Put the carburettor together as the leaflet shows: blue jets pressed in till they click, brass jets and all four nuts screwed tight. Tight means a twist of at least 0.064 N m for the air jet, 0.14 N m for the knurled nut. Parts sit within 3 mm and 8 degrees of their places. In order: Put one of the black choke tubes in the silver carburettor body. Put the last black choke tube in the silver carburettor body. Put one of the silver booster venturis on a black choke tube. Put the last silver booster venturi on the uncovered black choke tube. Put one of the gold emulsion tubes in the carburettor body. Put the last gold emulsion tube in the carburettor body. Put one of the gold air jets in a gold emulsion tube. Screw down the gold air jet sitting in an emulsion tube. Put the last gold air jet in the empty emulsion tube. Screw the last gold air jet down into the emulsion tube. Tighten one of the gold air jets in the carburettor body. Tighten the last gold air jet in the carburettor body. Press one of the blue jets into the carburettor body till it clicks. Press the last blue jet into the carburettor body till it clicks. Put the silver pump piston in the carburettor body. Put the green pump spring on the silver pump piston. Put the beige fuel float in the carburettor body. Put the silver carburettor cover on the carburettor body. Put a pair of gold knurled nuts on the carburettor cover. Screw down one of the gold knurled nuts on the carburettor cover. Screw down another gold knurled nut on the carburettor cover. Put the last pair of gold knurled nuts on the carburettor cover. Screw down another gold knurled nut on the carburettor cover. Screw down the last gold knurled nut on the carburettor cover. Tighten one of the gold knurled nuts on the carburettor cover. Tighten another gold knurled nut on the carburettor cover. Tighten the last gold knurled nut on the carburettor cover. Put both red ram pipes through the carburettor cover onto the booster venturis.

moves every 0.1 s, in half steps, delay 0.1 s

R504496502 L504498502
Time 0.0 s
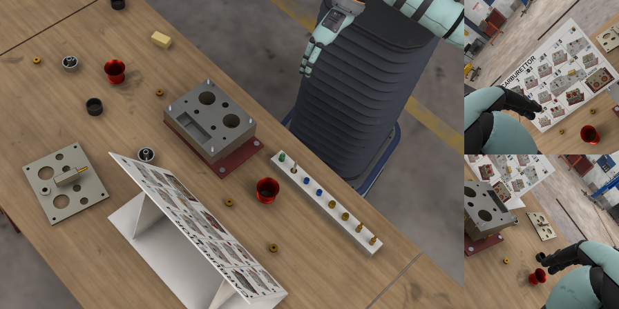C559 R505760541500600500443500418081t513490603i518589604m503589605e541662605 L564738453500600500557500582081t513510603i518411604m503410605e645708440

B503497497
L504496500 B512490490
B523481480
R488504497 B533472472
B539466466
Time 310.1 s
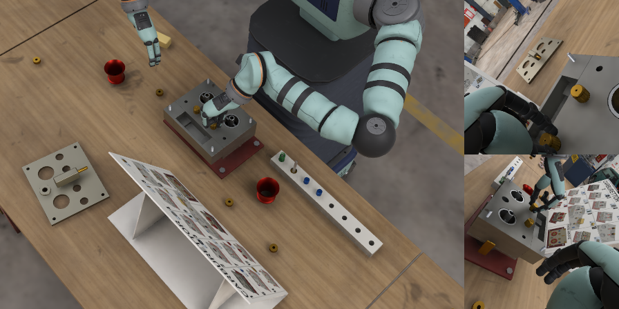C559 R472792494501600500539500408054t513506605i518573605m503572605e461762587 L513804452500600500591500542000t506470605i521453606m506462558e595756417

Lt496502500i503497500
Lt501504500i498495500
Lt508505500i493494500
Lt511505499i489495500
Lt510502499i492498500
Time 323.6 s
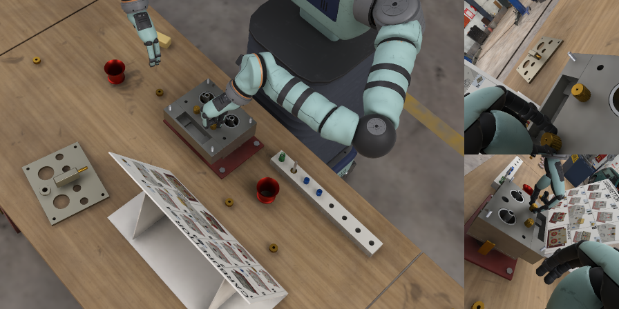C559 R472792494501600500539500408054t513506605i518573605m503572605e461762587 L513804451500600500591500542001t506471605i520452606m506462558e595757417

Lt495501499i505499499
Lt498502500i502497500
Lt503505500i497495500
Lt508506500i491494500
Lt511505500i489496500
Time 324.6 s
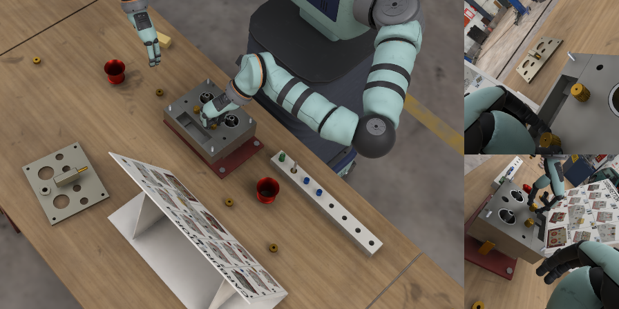C559 R472792494501600500539500408054t513506605i518573605m503572605e461762587 L513805451500600500591500542005t513473604i513449606m506462558e595757417

Li502512496
hold
Lt499488497i503513496
Lt499487497
Lt499486497i504513496
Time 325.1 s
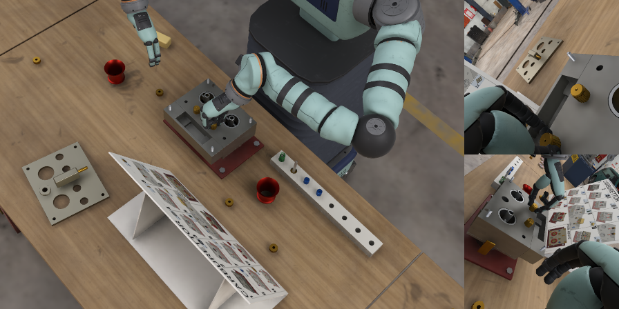C559 R472792494501600500539500408054t513506605i518573605m503572605e461762587 L513805451500600500591500542004t511473604i514450606m506462558e595757417

hold
Lt500486497
Lt502486497i499513496
Lt496498499i503501499
Lt495500499i505499499
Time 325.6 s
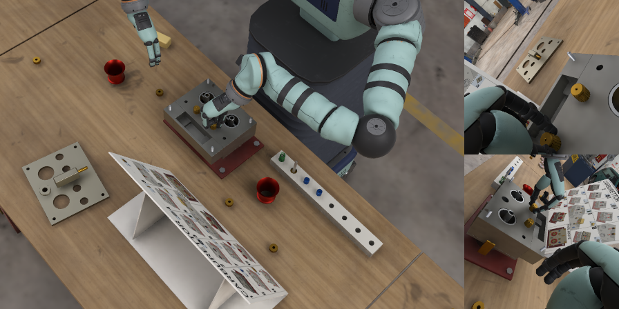C559 R472792494501600500539500408054t513506605i518573605m503572605e461762587 L513804451500600500591500542000t505470605i520452606m506462558e595757417

Lt496502499i504498499
Lt501504500i500496500
Lt507506500i494494500
Lt511506500i490495500
Lt510503500i490498500
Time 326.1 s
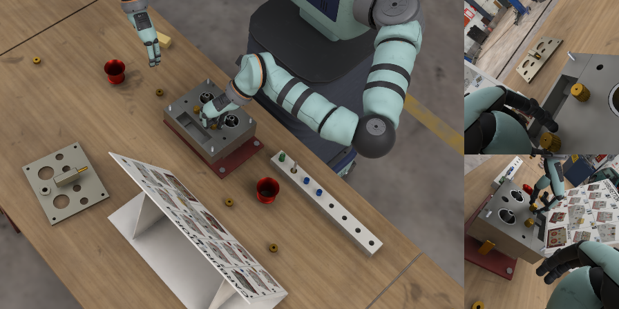C559 R472792494501600500539500408054t513506605i518573605m503572605e461762587 L513805451500600500591500542007t506474604i520448605m506462558e595757417

Lt506498500i494503500
Lt503491498i499509498
Lt502486497i502513497
Lt498488497i502513497
hold
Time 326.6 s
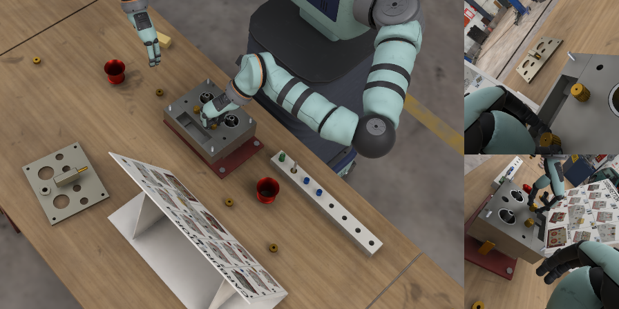C559 R472792494501600500539500408054t513506605i518573605m503572605e461762587 L513805451500600500591500542004t513473604i513450605m506462558e595757417

Lt498489497i502512496
Lt499488497i503512496
Lt499487497
Lt499486497i503512496
Li502513496
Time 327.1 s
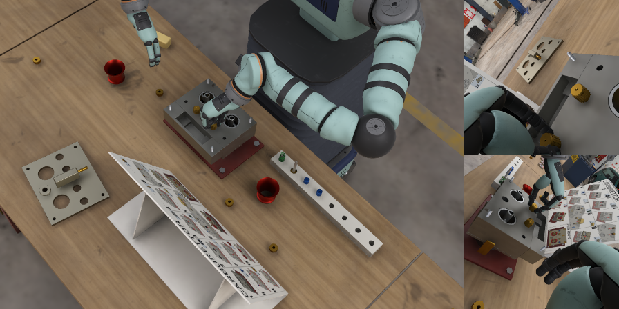C559 R472792494501600500539500408054t513506605i518573605m503572605e461762587 L513805451500600500591500542004t510472604i516450606m506462558e595757417

Lt500486497
Li500513496
Lt497497499i503503499
Lt495499499i505500499
Lt495501499i505499499
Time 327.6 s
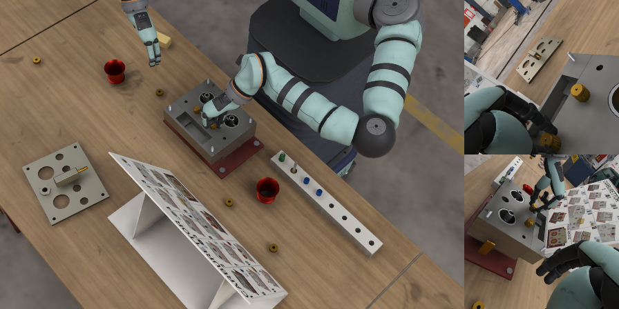C559 R472792494501600500539500408054t513506605i518573605m503572605e461762587 L513805451500600500591500542001t504471604i521452606m506462558e595757417

Lt498503500i501497500
Lt504505500i496494500
Lt510506500i491494500
Lt512504500i490496500
Lt509500500i493500500
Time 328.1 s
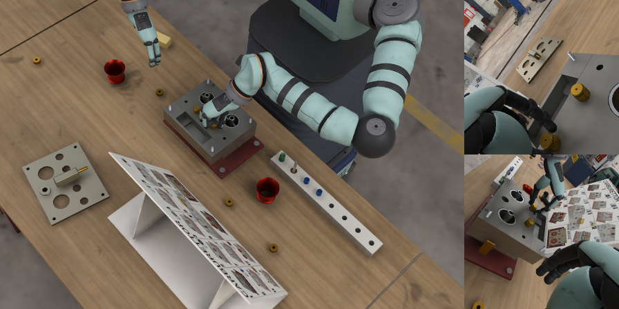C559 R472792494501600500539500408054t513506605i518573605m503572605e461762587 L513805451500600500591500542008t508475604i518447605m506462558e595757417

Lt504494499i497507499
Lt502488497i501513497
Lt501487497i502513497
Lt498489497i502512497
Lt498489497
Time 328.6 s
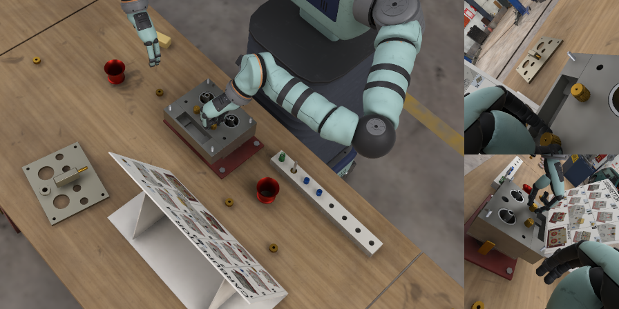C559 R472792494501600500539500408054t513506605i518573605m503572605e461762587 L513805451500600500591500542004t513473604i514450606m506462558e595757417

Lt497488497i502512496
Li503513496
Lt498487497
Lt499486497i502513496
Li501513496
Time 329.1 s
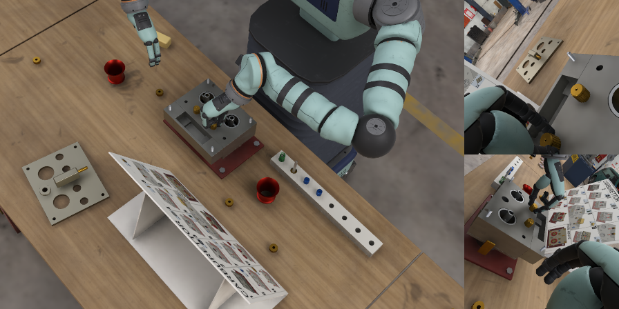C559 R472792494501600500539500408054t513506605i518573605m503572605e461762587 L513805451500600500591500542003t508472604i517451606m506462558e595757417

Lt502486497
hold
Lt496498499i503501499
Lt494500499i505499499
Lt496502499i504498499
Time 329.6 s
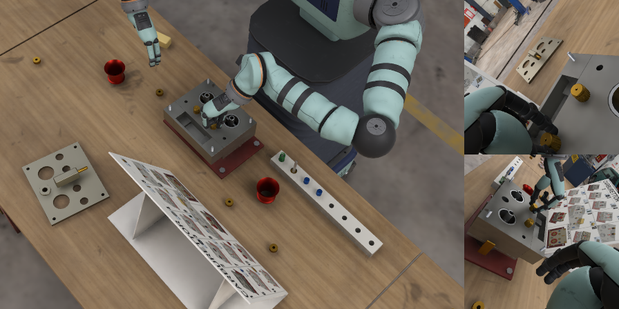C559 R472792494501600500539500408054t513506605i518573605m503572605e461762587 L513805451500600500591500542000t503470604i522452606m506462558e595757417

Lt501505500i499495500
Lt508506500i493494500
Lt511505500i489495500
Lt510502500i491498500
Lt506496499i496504499
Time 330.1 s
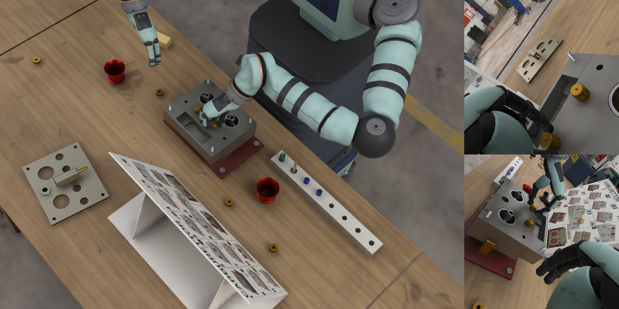C559 R472792494501600500539500408054t513506605i518573605m503572605e461762587 L513805451500600500591500542010t511476604i514446605m506462558e595757417

Lt503490498i500511498
Lt501486497i502514497
Lt498488497i502512497
Li502512496
Li502512496
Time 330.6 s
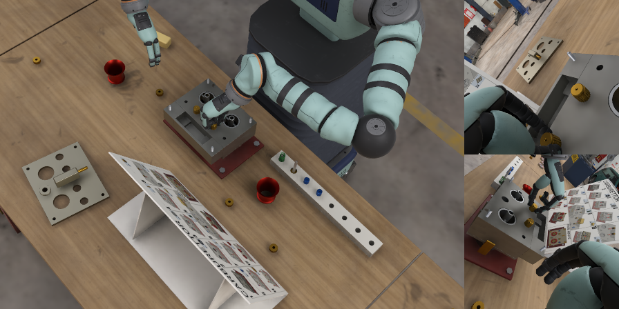C559 R472792494501600500539500408054t513506605i518573605m503572605e461762587 L513805451500600500591500542004t512472604i514450606m506462558e595757417

Lt499488497i503512496
Lt498487497i503513496
Li503513496
Lt500486497
Lt501486497i501513496
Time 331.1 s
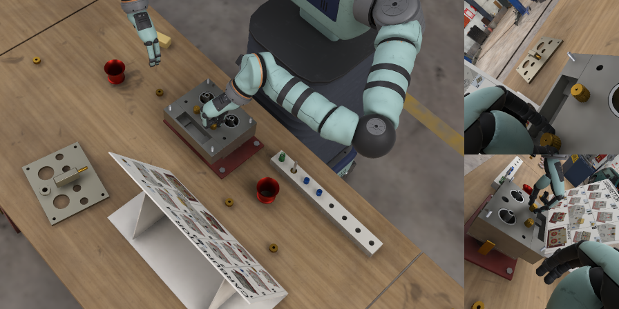C559 R472792494501600500539500408054t513506605i518573605m503572605e461762587 L513805451500600500591500542002t507471604i518451606m506462558e595757417

hold
Lt497498500i503502500
Lt495500500i504499500
Lt496501500i504498500
Lt499503499i500496499
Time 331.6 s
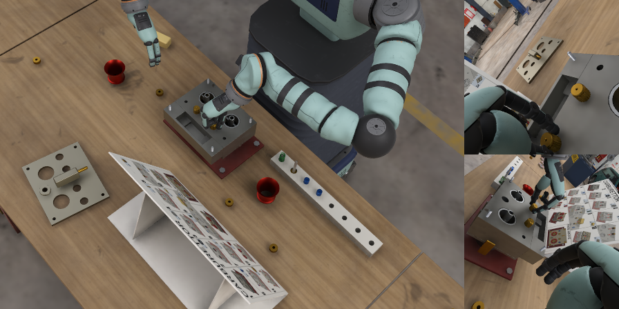C559 R472792494501600500539500408054t513506605i518573605m503572605e461762587 L513805451500600500591500542001t502470605i524452606m506462558e595757417

Lt506506500i495494500
Lt510506500i490494500
Lt511505500i490496500
Lt508499499i494502499
Lt504492498i498508498
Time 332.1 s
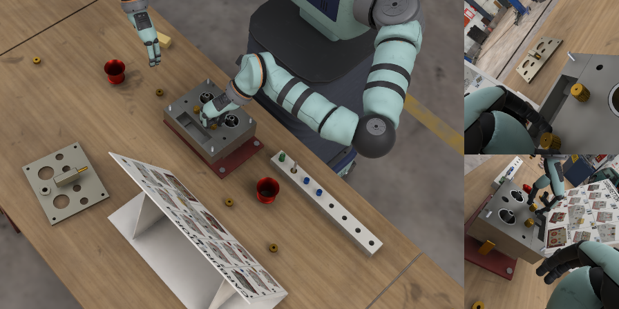C559 R472792494501600500539500408054t513506605i518573605m503572605e461762587 L513805451500600500591500542010t513476604i513446606m506462558e595757417

Lt501487497i501513497
Lt498488497i502513497
hold
Lt498489497
Lt499488497i503512496
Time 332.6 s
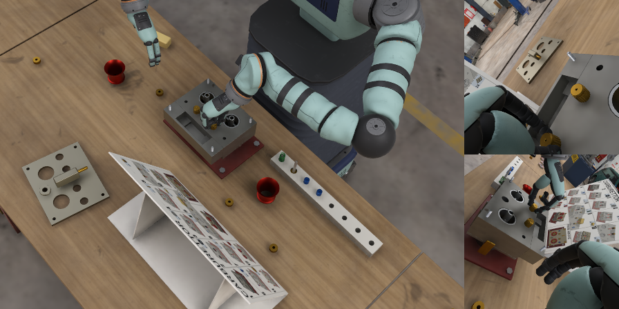C559 R472792494501600500539500408054t513506605i518573605m503572605e461762587 L513805451500600500591500542004t512473604i513450606m506462558e595757417

Lt499487497
Lt499487497i503513496
Lt499486497i502513496
hold
Lt501486497i500513496
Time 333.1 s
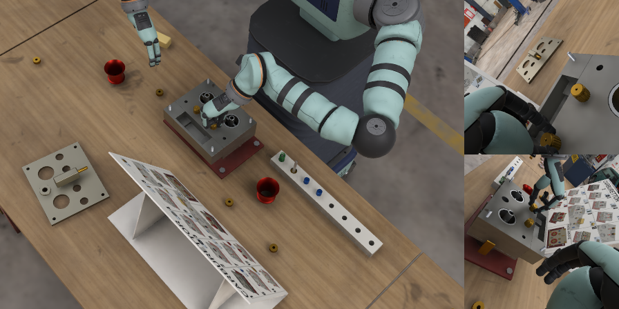C559 R472792494501600500539500408054t513506605i518573605m503572605e461762587 L513804451500600500591500542002t507471604i519452606m506462558e595757417

Lt497497500i502502500
Lt496499500i504500500
Lt496501499i505498499
Lt498502499i502497499
Lt503505500i497495500
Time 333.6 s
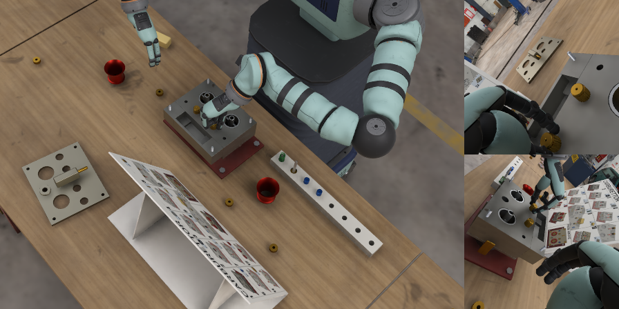C559 R472792494501600500539500408054t513506605i518573605m503572605e461762587 L513805451500600500591500542002t502471604i524451605m506462558e595757417

Lt509506500i492494500
Lt511505500i489496500
Lt509501500i492499500
Lt505495499i497506499
Lt502489498i500512498
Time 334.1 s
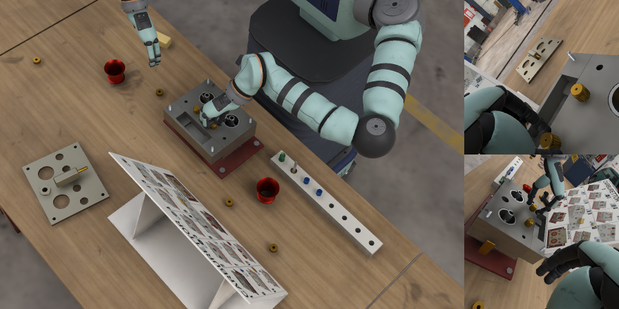C559 R472792494501600500539500408054t513506605i518573605m503572605e461762587 L513805451500600500591500542008t513475604i513447606m506462558e595757417

Lt501486497i502514497
Lt498488497
Li502512496
Li502512496
Lt499488496i503513495
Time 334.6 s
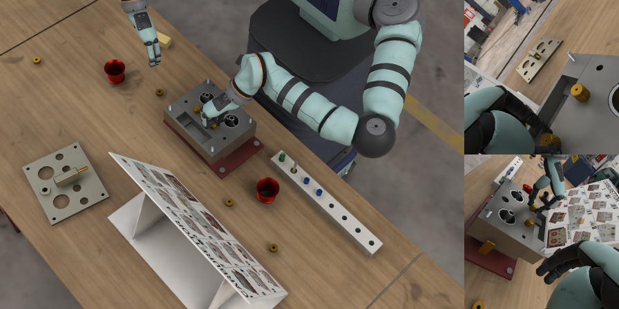C559 R472792494501600500539500408054t513506605i518573605m503572605e461762587 L513805451500600500591500542004t512473604i513450606m506462558e595757417

Lt499487497
Li503513496
Lt499486497i502513496
Lt500485497
Li500513496
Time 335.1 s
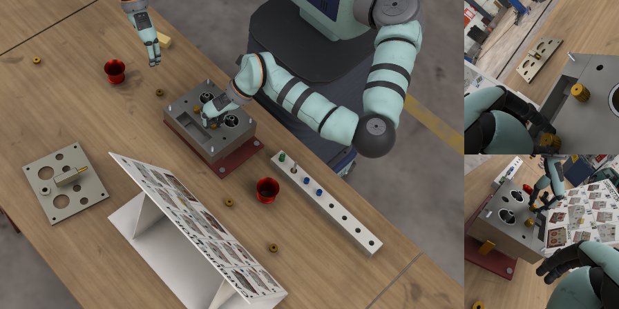C559 R472792494501600500539500408054t513506605i518573605m503572605e461762587 L513805451500600500591500542002t507471605i519452606m506462558e595757417

Lt496498499i503501499
Lt495501499i505499499
Li503498499
Lt501504500i500496500
Lt507506500i494494500
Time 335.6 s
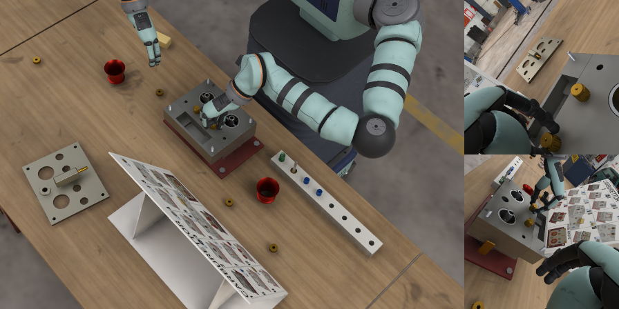C559 R472792494501600500539500408054t513506605i518573605m503572605e461762587 L513805451500600500591500542002t501472604i524451605m506462558e595757417

Lt511506500i490494500
Lt510503500i490497500
Lt507498500i495503500
Lt503491498i499510498
Lt501486497i501514497
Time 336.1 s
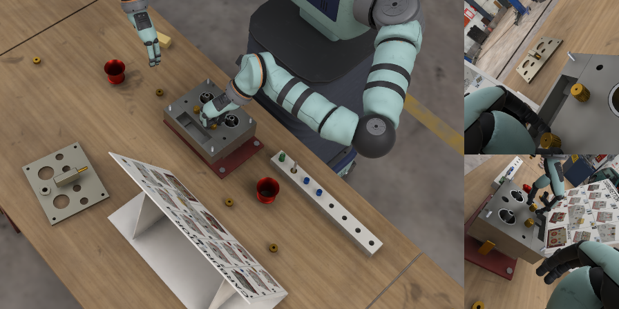C559 R472792494501600500539500408054t513506605i518573605m503572605e461762587 L513805451500600500591500542006t514474604i513449605m506462558e595757417

Lt498488497i502513497
hold
Lt498488497
Li503512496
Lt499487497
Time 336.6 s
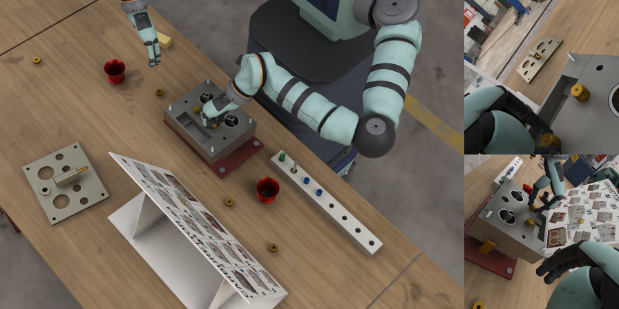C559 R472792494501600500539500408054t513506605i518573605m503572605e461762587 L513805451500600500591500542004t511473604i514450606m506462558e595757417

Li503513495
Lt500486497
Li501513496
Lt501486497
Lt496497499i502502500
